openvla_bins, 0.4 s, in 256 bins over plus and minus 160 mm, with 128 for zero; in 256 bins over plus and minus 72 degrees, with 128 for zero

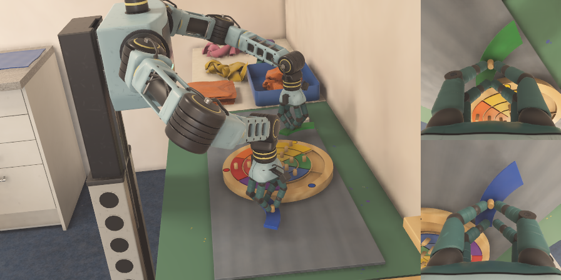R 151 163 1287, 10 89 45, -84 32 -43, 9, tips 19 -12 131, 19 12 131, -19 11 130, -19 -9 130. L 286 -55 1688, 10 89 45, 73 24 -64, 8, tips 19 11 131, 19 -13 131, -19 -7 129, -19 7 129. Base. Camera 812, -10 -89 -45

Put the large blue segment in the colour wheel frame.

128 128 128 128 128 128 0 128 130 127 128 125 127 128 126 127 128 131 127 128 127 87 134 170 146 0 128 128 128 128 126 129 128 127 128 128 130 129 128 128 128
